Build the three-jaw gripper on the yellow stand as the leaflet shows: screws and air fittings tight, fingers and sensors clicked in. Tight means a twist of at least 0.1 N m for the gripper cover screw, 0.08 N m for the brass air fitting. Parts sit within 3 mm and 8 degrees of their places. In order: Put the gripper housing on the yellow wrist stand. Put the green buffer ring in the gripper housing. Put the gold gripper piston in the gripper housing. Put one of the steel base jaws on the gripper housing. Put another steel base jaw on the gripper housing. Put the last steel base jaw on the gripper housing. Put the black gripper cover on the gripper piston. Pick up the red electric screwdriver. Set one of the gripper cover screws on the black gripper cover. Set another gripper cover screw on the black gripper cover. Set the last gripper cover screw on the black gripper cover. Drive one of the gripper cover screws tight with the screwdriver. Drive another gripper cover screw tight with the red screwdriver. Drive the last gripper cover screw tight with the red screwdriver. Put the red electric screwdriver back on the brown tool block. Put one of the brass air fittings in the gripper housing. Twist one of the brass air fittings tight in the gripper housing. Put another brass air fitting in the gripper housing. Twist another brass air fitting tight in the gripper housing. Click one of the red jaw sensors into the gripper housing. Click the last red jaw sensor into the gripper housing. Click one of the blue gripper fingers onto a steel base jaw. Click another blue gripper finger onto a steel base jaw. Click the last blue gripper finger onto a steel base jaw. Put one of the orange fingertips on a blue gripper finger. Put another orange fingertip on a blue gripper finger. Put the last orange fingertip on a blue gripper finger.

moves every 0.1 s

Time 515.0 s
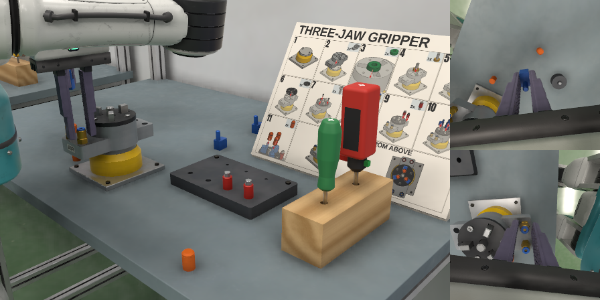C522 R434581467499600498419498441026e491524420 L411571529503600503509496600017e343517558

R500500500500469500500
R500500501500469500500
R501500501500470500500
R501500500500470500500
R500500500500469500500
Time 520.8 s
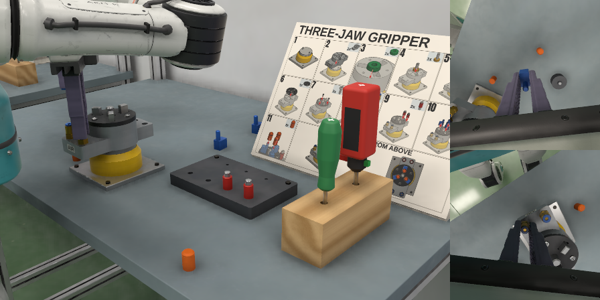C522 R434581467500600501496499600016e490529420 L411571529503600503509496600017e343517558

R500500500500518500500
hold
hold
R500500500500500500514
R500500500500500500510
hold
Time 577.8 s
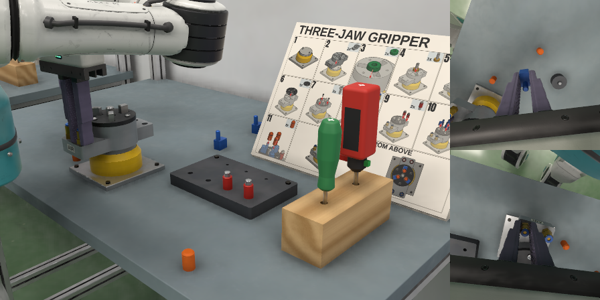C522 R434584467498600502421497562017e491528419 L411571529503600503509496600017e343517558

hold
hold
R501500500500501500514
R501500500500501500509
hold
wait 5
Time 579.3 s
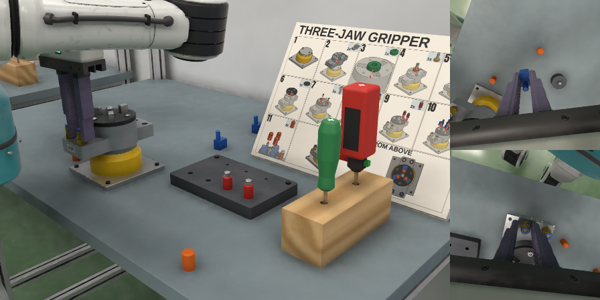C522 R434582467498600502422498562026e491526419 L411571529503600503509496600017e343517558

R500488500e501483501
R500488501e499486502
R500491501
R500492501
R501489501500501500500
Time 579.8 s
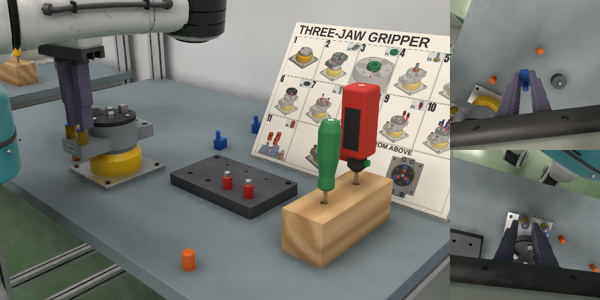C522 R434576467498600502422498563026e492519420 L411571529503600503509496600017e343516558

R506486499
R514488494e507489488 Le500501500
R521493490500501500500e512484478
R526498489500502500500e513488474
R528501488e512497473
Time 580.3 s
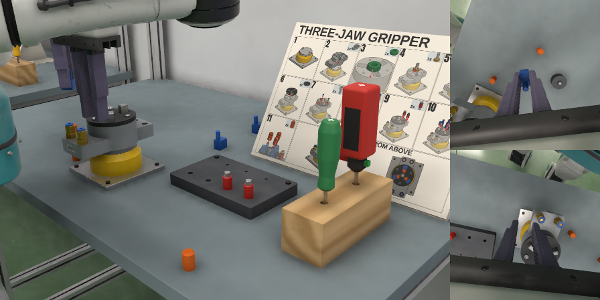C522 R444572463498600502424497564026e496514411 L411571529503600503509496600017e343517558

R529503488499501500500
R529504488499502500500
R530504490
R531504490
R530504490500501499500
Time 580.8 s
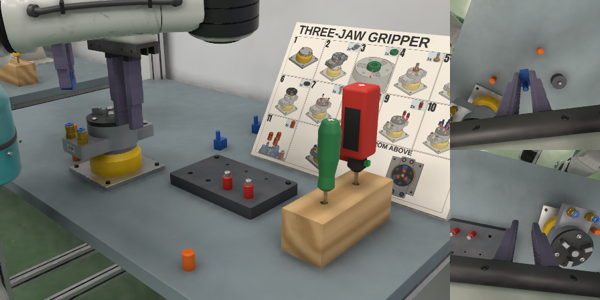C522 R460574457498600501425498566026e501516396 L411571529503600503509497600017e343517558

R530503490500502499500
R531503490500502500500
R532504492
R533506494500501500500
R533506495500502499500
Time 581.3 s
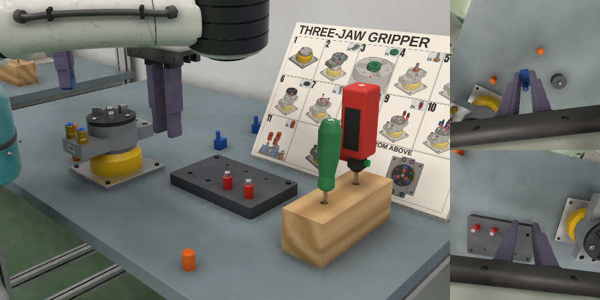C522 R477576452498600502427497568026e503518382 L411571529503600503509497600017e343517558

R532505495
R531505496500501500500
R531506497500502500500
R530508498
R529510498500501499500
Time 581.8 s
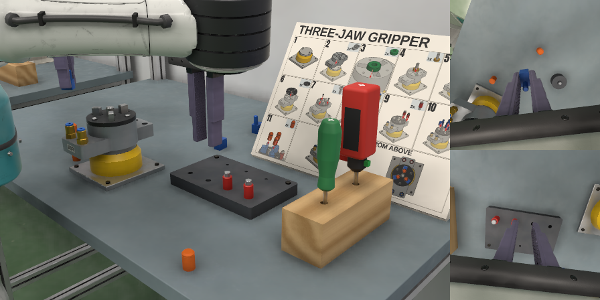C522 R494580450498600502429497570026e503520376 L411571529503600503509496600017e343517558

R524514499500501499500
R517519500500502499500e500503499
R509521501e500505500 Le500500500
R503517500
R499513499
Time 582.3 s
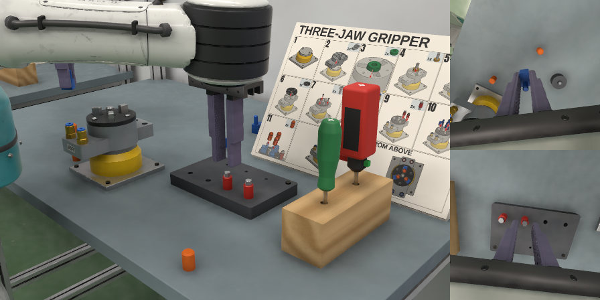C522 R501589449499600502430498571026e502523375 L411571529503600503509497600017e343517558

R499509499500501500500
R500505500
R500502500
hold
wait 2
R500501500
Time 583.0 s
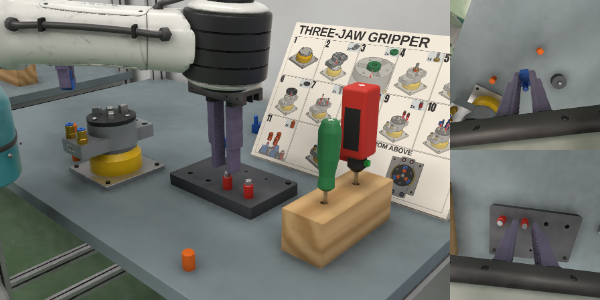C522 R500591449499600501431498572026e502525374 L411571529503600503509497600017e343517558

R501503501
R501506501
R501507501
R501506501
R500505500
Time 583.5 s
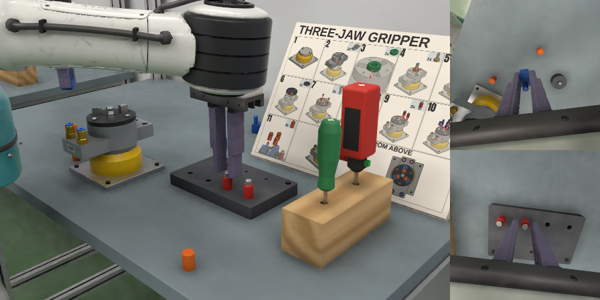C522 R501594450499600501431498572026e502526375 L411571529503600503509496600017e343517558

hold
hold
hold
R501500500500500500474
hold
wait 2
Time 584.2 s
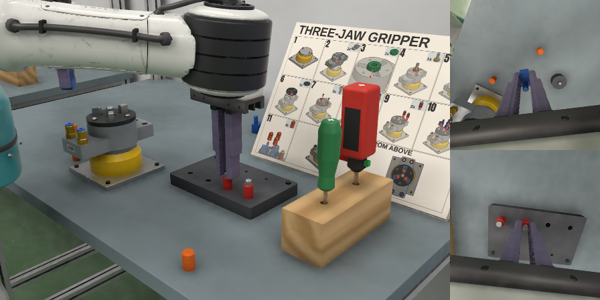C522 R501595449499600501431498572010e502526375 L411571529503600503509496600017e343517558

hold
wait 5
R500498500
R500497500
R500496501
R500495501
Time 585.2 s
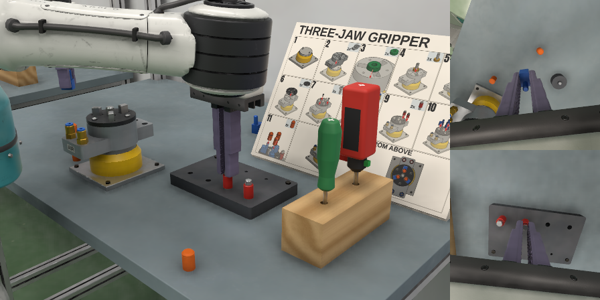C522 R501594449499600501431498572010e502526375 L411571529503600503509496600017e343517558

R500494500
R500493499
R499491499
R499489499
R499491500
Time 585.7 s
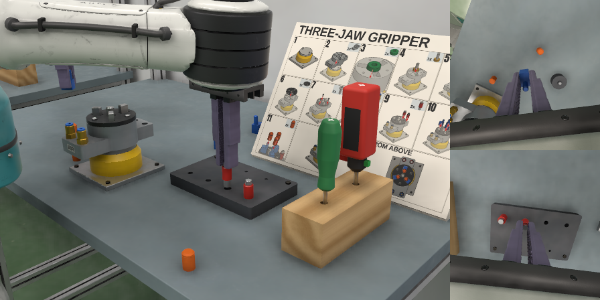C522 R501589449499600501431498572010e502524374 L411571529503600503509496600017e343517558

R500493500
R500491500
R501486500
R501481501
R500476502
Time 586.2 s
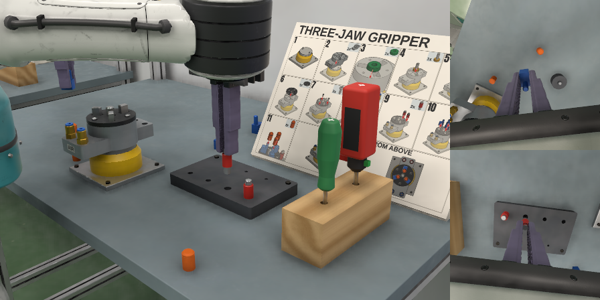C522 R501583449499600502431498572010e503521375 L411571529503600503509496600017e343517558

R496473505
R492473510e500484512
R487478516
R482484520
R479489522
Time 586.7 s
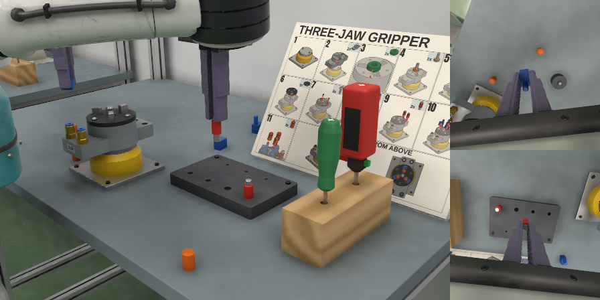C522 R496570456499600501431498572010e503515383 L411571529503600503509496600017e343517558

R478492522
R478492523
R478491523
R477491523
R477492523
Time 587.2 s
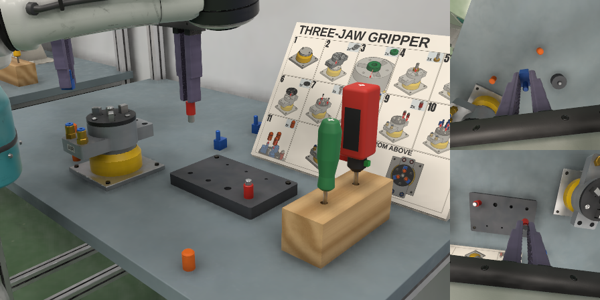C522 R484565469499600501431498572010e500512397 L411571529503600503509496600017e343517558

R477493523
R477494523
R477495522e490492524
R476496521
R476498521
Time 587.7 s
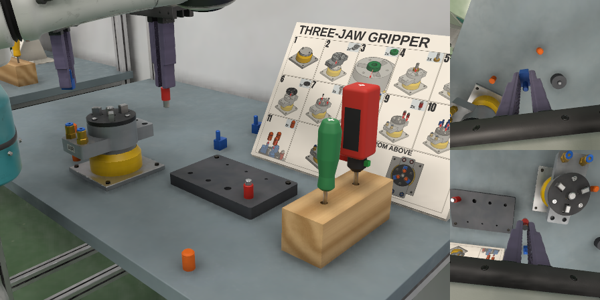C522 R471562481499600501431498572010e495508412 L411571529503600503509496600017e343516558

R477501521
R477502522
R477503522
R477504522
R477506522
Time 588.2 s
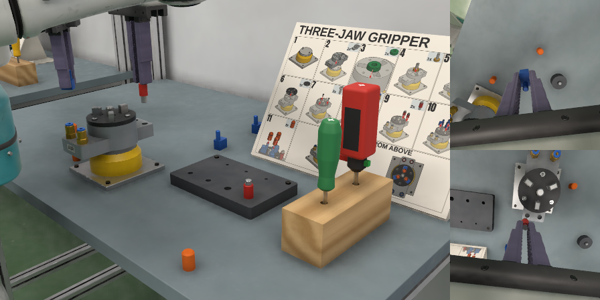C522 R459563493499600501431498572010e487508425 L411571529503600503509496600017e343516558

R481511518
R486515513
R493516506
R498514502
R501510500
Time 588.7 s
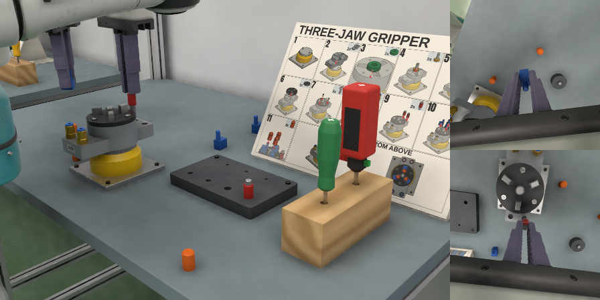C522 R452571499499600501431498572010e483512432 L411571529503600503509496600017e343516558

R501506500
R501502500
hold
R500500500
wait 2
R500501500
R500502500
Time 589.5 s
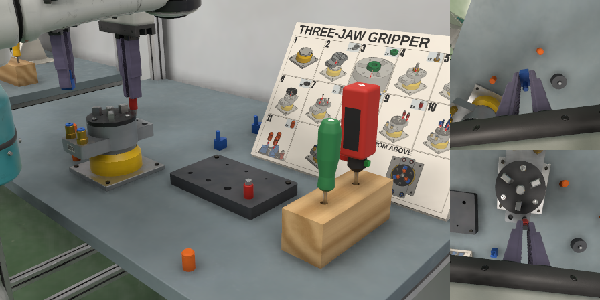C522 R453572499499600501431498572010e483513431 L411571529503600503509496600017e343516558

R500503500e500498500
R500503500
R500503500
R501503499
hold
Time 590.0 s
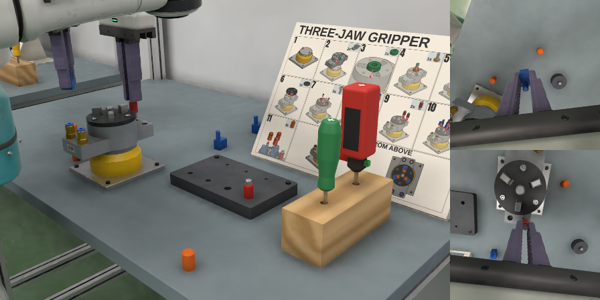C522 R453574499499600501431498572010e483513431 L411571529503600503509496600017e343516558

R500500500
hold
hold
hold
R500501500
hold
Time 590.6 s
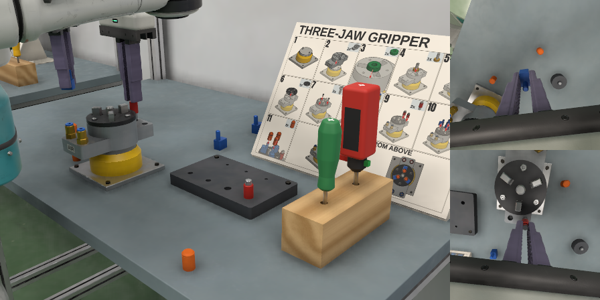C522 R453574499499600501431498572010e483513431 L411571529503600503509496600017e343516558

R500502500
R500502500
R500502500
R500502500
R500502499
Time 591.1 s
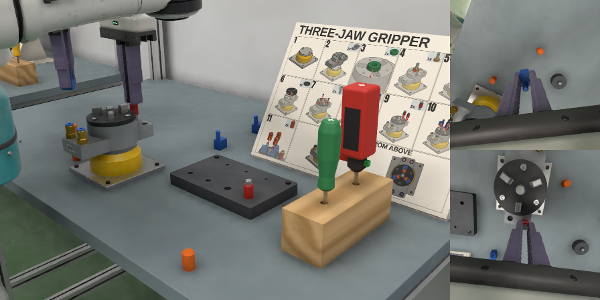C522 R453575499499600501431498572010e483514431 L411571529503600503509496600017e343516558

R500502499
R500503500
R500503501
R500502500
R500502500
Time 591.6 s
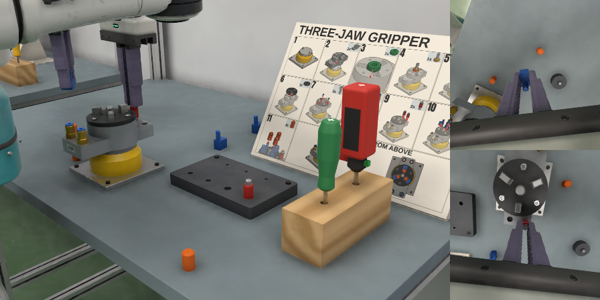C522 R453577499499600501431498572010e483514431 L411571529503600503509496600017e343516558

R500502500
R500502501
R500502501
R500502500
R500502500
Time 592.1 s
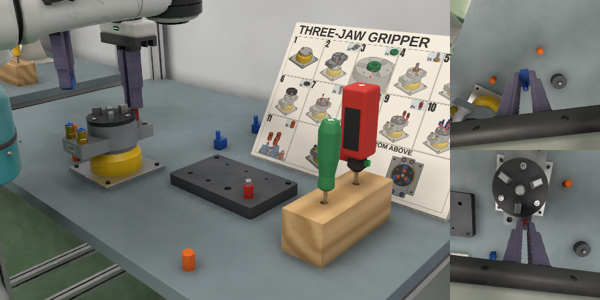C522 R453578499499600501431498572010e483515431 L411571529503600503509496600017e343516558

R500502500
R500502500
R500502500
hold
R500500500
hold
hold
hold
hold
hold
hold
R500499500
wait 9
R500499500500500500514
R500499500500500500512
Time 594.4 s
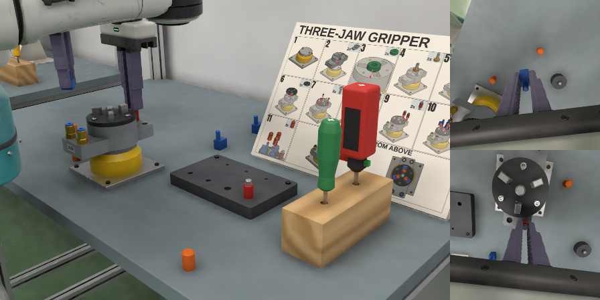C522 R453578499499600501431498572010e483515431 L411571529503600503509496600017e343516558

hold
R500499500
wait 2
R500499500
R500497500
R500494500
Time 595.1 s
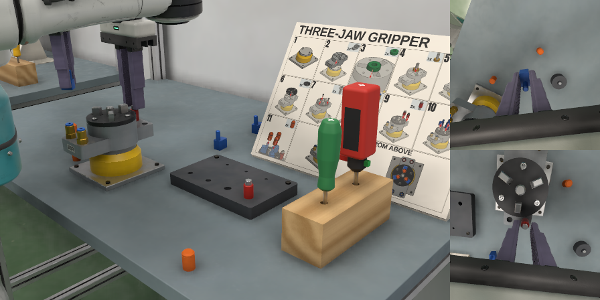C522 R453577499499600501431498572022e483515431 L411571529503600503509496600017e343516558

R500492500
R500492500
R500493500
R501492499
R501488498
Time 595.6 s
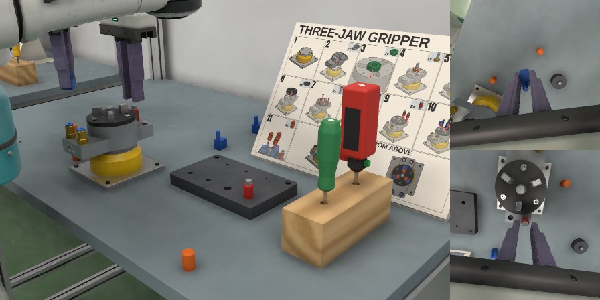C522 R453573499499600501431498572022e483513431 L411571529503600503509496600017e343516558

R506488493
R513492487
R519497482
R521501479
R522502478
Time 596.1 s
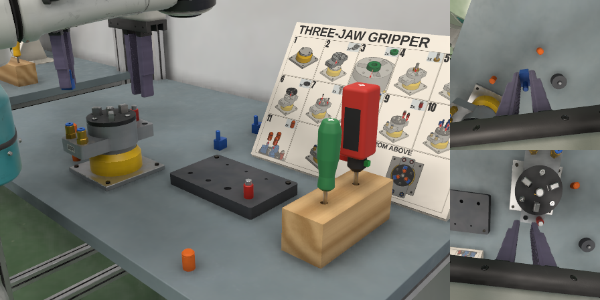C522 R460570492499600502431498572022e489512423 L411571529503600503509497600017e343516558

R524502478
R524502477e515500474
R524503475e515500471
R525503475
R526503476
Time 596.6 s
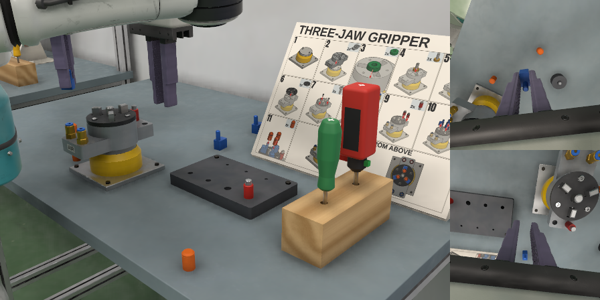C522 R473571479499600502431498572022e497513408 L411571529503600503509497600017e343516558

R525503477
R524502477
R525502476
R526503476
R526504476
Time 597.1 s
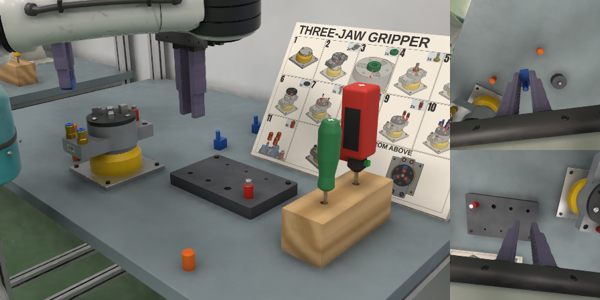C522 R487572465498600502431498572022e502515392 L411571529503600503509497600017e343516558

R526505476
R524506475e503501472
R523507474e502500472
R522508475
R521510477
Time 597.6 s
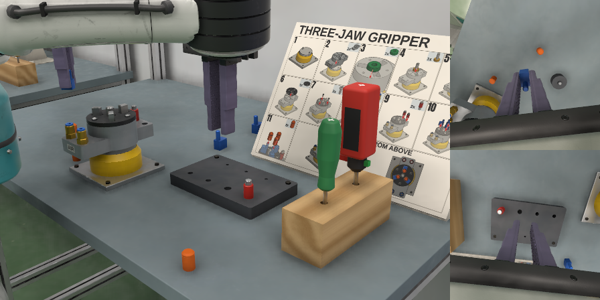C522 R500576451498600502431498572022e503517377 L411571529503600503509496600017e343516558

R520511478
R520513478
R518516482
R513520488
R507521493
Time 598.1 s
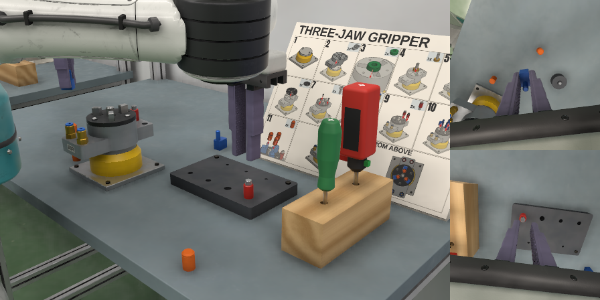C522 R509584441498600501431498572022e502521367 L411571529503600503509496600017e343516558

R502518497
R500513498
R499508500
R499505500
hold
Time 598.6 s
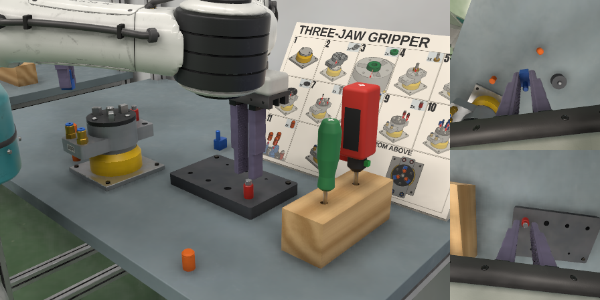C522 R509591440499600501431498572022e501524366 L411571529503600503509496600017e343516558

hold
hold
R500501501
R500503501
R500505501
R500505501
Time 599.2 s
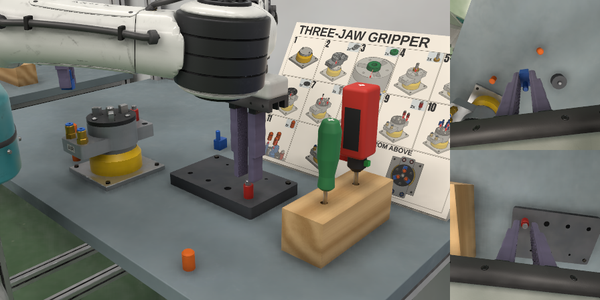C522 R509592441499600501431498572022e501524366 L411571529503600503509496600017e343516558

R500505501
R500505501
R500505500
R500504500
hold
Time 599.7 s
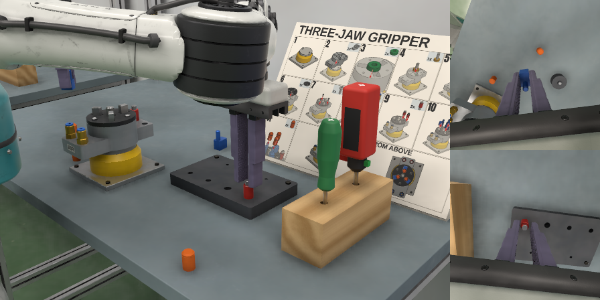C522 R509595441499600501431498572022e501526366 L411571529503600503509496600017e343516558

hold
R500500500500500500478
hold
hold
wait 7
R500498500
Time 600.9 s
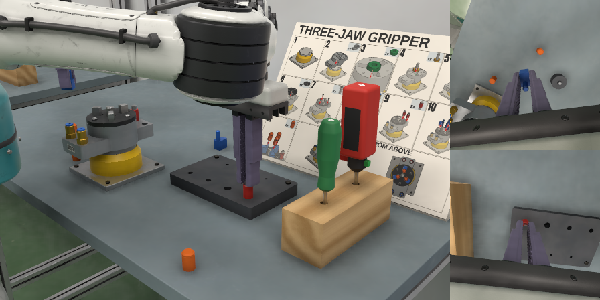C522 R509595441499600501431498572010e501526366 L411571529503600503509496600017e343516558

R500497500
R501496500
R501495499
R500493499
R500492500
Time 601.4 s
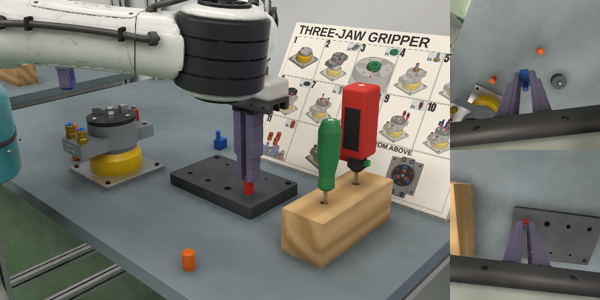C522 R510592441499600502431498572010e501525366 L411571529503600503509496600017e343516558

R500491500
R500490500e501492500
R500491500
R500492500
R500489500
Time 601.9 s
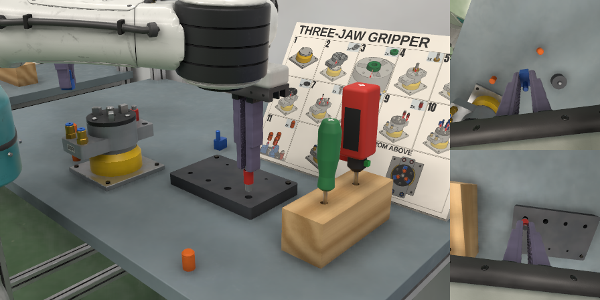C522 R510587440499600501431498572010e501522366 L411571529503600503509497600017e343517558

R500485500
R500480500
R500476500
R495474505
R489475512
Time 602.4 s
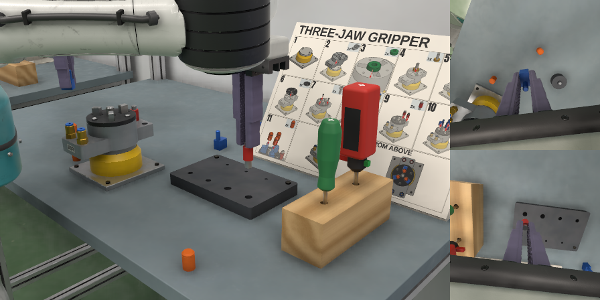C522 R509576441499600502431498572010e502517367 L411571529503600503509496600017e343517558

R483481519
R479487523
R477492524
R476494525e500493525
R476495525
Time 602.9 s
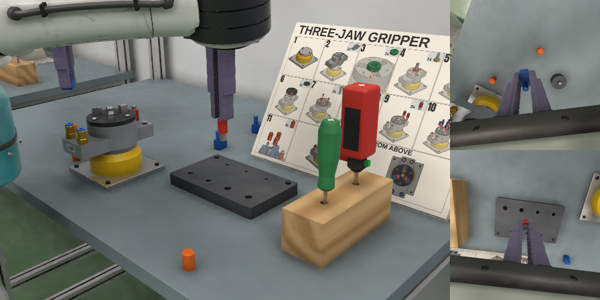C522 R498569453499600501431498572009e503514380 L411571529503600503509496600017e343516558

R477494524
R479494523
R479493523
R478493523
R476493524
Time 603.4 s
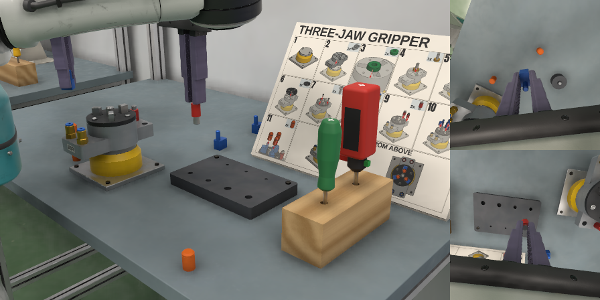C522 R486566467499600501431498572009e501511395 L411571529503600503509496600017e343516558

R475495525
R475495525
R476495525e489492527
R476495524
R476497522
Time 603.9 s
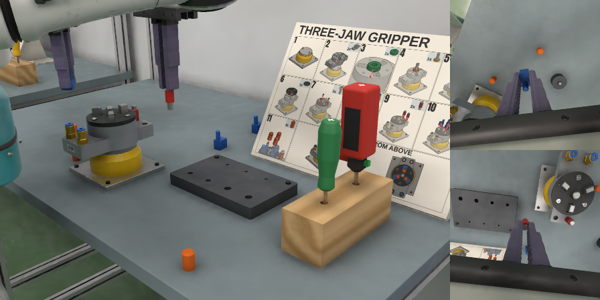C522 R473563480499600501431498572009e496508411 L411571529503600503509496600017e343517558

R474500522
R474504521
R476508520
R481513516
R487517512
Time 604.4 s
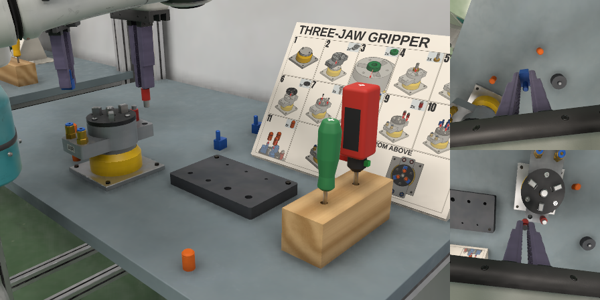C522 R460566491499600501431499572010e489509423 L411571529503600503509496600017e343517558

R493517506
R498515502
R500511501
R500508500
hold
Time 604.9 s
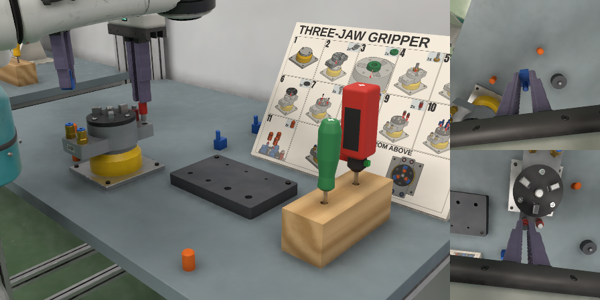C522 R458573493498600501431498572009e488513425 L411571529503600503509496600017e343517558

hold
hold
hold
R501500500
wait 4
R500501500
R500502500
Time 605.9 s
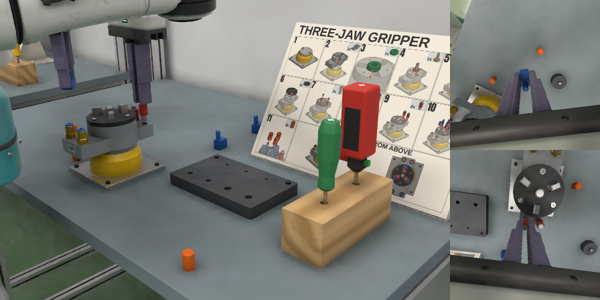C522 R459574493499600501431498572009e488513425 L411571529503600503509496600017e343517558

R500502500
R500502500
R500502500
R500502499
R500502499
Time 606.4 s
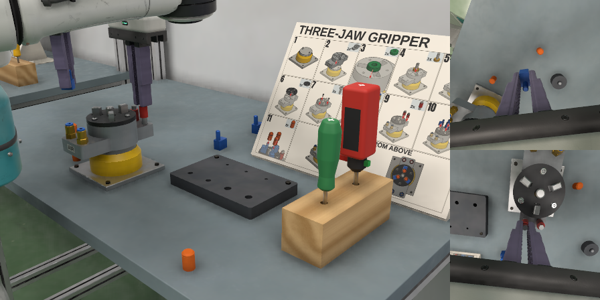C522 R459575493499600501431498572009e488514425 L411571529503600503509496600017e343517558

R500502500
R500503500
R500503500
R500502500
R501502500
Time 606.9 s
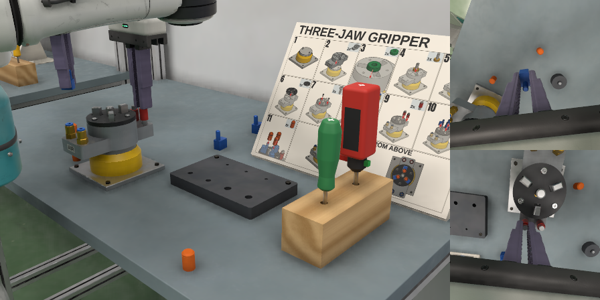C522 R459576493499600501431498572009e488515425 L411571529503600503509496600017e343517558

R501502500
R500502500
R500502500
R500502500
R500502500
